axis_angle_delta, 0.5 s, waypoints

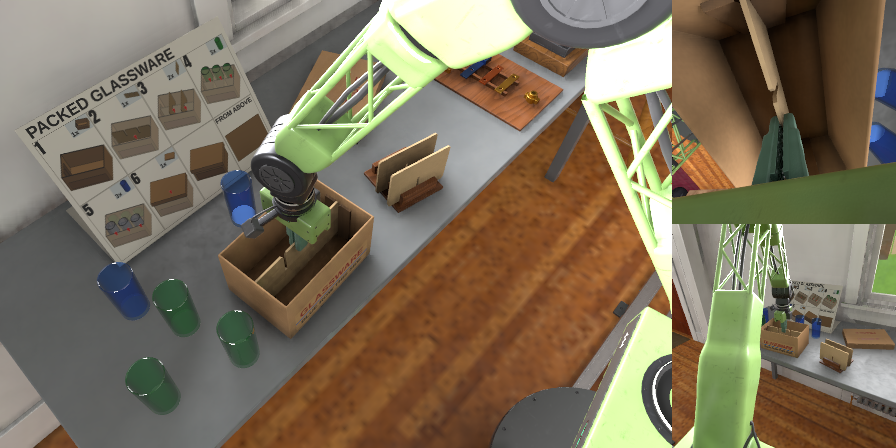R 734 164 88, 0 0 -100, 100 -5 0, 3. Base. Camera 390 540 907, 32 -46 -83, -81 -59 1

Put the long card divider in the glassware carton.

position: 0.0 0.0 -0.8; gripper: 1.9
base: 0.0 0.0 0.0
